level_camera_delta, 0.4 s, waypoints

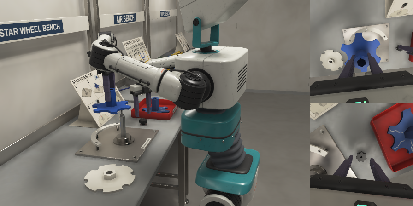R -83 557 1560, 0 100 0, 79 0 61, 66. L -213 380 1294, 0 100 0, 26 0 97, 44. Base. Camera 629, -1 31 95, 100 3 0

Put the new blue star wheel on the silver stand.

R500500500500501500500 L542515536500503500487 B500500500
